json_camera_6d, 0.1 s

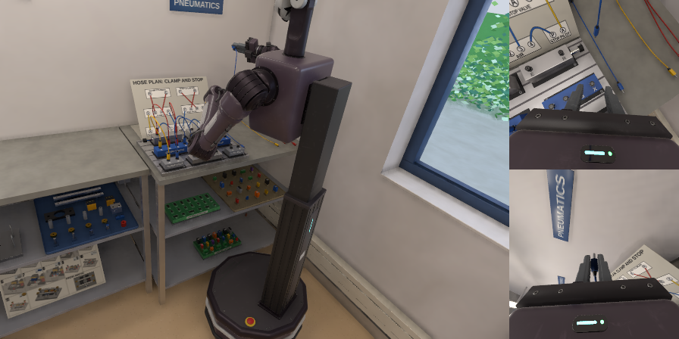R -96 -617 1615, -88 -33 33, 7 62 78, 13. L -137 -221 1590, -12 40 91, 99 11 9, 40. Base. Camera 1612, 14 -85 -51
{"right": {"position": [-0.096, -0.617, 1.615], "rotation": [0.462, -0.717, 0.522, 0.070, 0.616, 0.785], "gripper": 0.013}, "left": {"position": [-0.137, -0.221, 1.590], "rotation": [0.068, -0.909, 0.412, 0.990, 0.113, 0.086], "gripper": 0.040}, "base": [0.000, 0.000, 0.000]}

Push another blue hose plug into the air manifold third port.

{"right": {"position": [-0.107, -0.609, 1.599], "rotation": [0.416, -0.701, 0.580, 0.020, 0.644, 0.764], "gripper": 0.000}, "left": {"position": [-0.137, -0.222, 1.590], "rotation": [0.068, -0.909, 0.411, 0.990, 0.113, 0.086], "gripper": 0.040}, "base": [0.000, 0.000, 0.000]}
